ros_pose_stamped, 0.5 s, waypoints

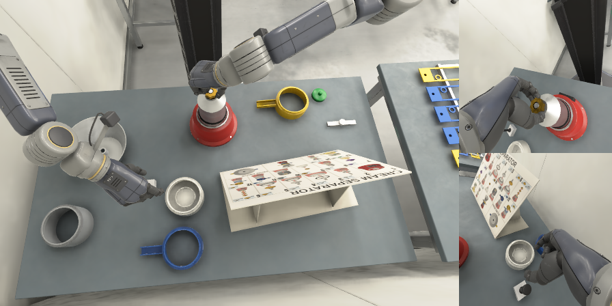R 463 -301 172, -13 24 -96, 90 44 -1, 34, tips 15 13 125, 15 81 126, 6 43 74, -10 40 66, -22 39 60. L 282 -76 213, 1 0 -100, 78 62 0, 29, tips 16 -24 124, 23 -68 125, 6 -69 125, -10 -40 58, -21 -40 52. Base. Camera 655 -171 791, -30 13 -94, 34 94 2
right_pose: {position: {x: 0.4631, y: -0.3006, z: 0.1724}, orientation: {x: -0.523, y: -0.841, z: -0.070, w: 0.119}}
right_gripper: {position: 0.0341}
right_thumb: {thumb_x: 0.0150, thumb_y: 0.0128, thumb_z: 0.1246}
right_index: {index_x: 0.0152, index_y: 0.0806, index_z: 0.1258}
right_middle: {middle_x: 0.0065, middle_y: 0.0433, middle_z: 0.0737}
right_ring: {ring_x: -0.0102, ring_y: 0.0404, ring_z: 0.0660}
right_little: {little_x: -0.0216, little_y: 0.0388, little_z: 0.0597}
left_pose: {position: {x: 0.2819, y: -0.0756, z: 0.2126}, orientation: {x: 0.436, y: 0.900, z: 0.001, w: 0.003}}
left_gripper: {position: 0.0293}
left_thumb: {thumb_x: 0.0161, thumb_y: -0.0240, thumb_z: 0.1244}
left_index: {index_x: 0.0234, index_y: -0.0679, index_z: 0.1250}
left_middle: {middle_x: 0.0058, middle_y: -0.0687, middle_z: 0.1252}
left_ring: {ring_x: -0.0100, ring_y: -0.0404, ring_z: 0.0578}
left_little: {little_x: -0.0214, little_y: -0.0401, little_z: 0.0523}
base: {forward: 0.0000, left: 0.0000, turn_left: 0.000}

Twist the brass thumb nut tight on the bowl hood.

right_pose: {position: {x: 0.4634, y: -0.3012, z: 0.1720}, orientation: {x: -0.523, y: -0.841, z: -0.070, w: 0.119}}
right_gripper: {position: 0.0340}
right_thumb: {thumb_x: 0.0151, thumb_y: 0.0124, thumb_z: 0.1245}
right_index: {index_x: 0.0152, index_y: 0.0808, index_z: 0.1258}
right_middle: {middle_x: 0.0065, middle_y: 0.0436, middle_z: 0.0735}
right_ring: {ring_x: -0.0102, ring_y: 0.0405, ring_z: 0.0665}
right_little: {little_x: -0.0214, little_y: 0.0387, little_z: 0.0598}
left_pose: {position: {x: 0.2809, y: -0.0752, z: 0.2121}, orientation: {x: 0.831, y: 0.557, z: 0.000, w: -0.003}}
left_gripper: {position: 0.0147}
left_thumb: {thumb_x: 0.0141, thumb_y: -0.0338, thumb_z: 0.1224}
left_index: {index_x: 0.0234, index_y: -0.0639, index_z: 0.1240}
left_middle: {middle_x: 0.0058, middle_y: -0.0637, middle_z: 0.1231}
left_ring: {ring_x: -0.0099, ring_y: -0.0423, ring_z: 0.0560}
left_little: {little_x: -0.0215, little_y: -0.0417, little_z: 0.0508}
base: {forward: 0.0001, left: -0.0001, turn_left: 0.000}
